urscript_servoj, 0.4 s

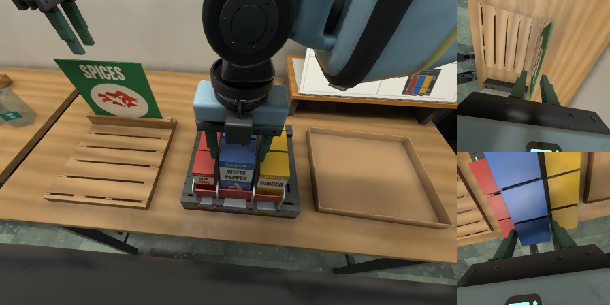R joints 137 14 -91 108 108 -88 95, 388 6 1008, 0 0 -100, -1 -100 0, 69. L joints 143 45 -98 76 -76 103 -58, 574 333 1087, 0 0 -100, 100 0 0, 28. Torso joints 385. Base. Camera 195 6 1277, 58 5 -81, 8 -100 0
servoj([2.3952, 0.2390, -1.5910, 1.8936, 1.8857, -1.5287, 1.6589]) # right
rq_move(95) # right
servoj([2.4922, 0.7784, -1.7056, 1.3226, -1.3192, 1.7997, -1.0197]) # left
rq_move(190) # left
set_torso([0.385])
set_base([0.000, 0.000, 0.0000])

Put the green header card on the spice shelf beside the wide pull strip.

servoj([2.4063, 0.2388, -1.5770, 1.8848, 1.9016, -1.5437, 1.6545]) # right
rq_move(84) # right
set_base([0.000, 0.000, -0.0004])
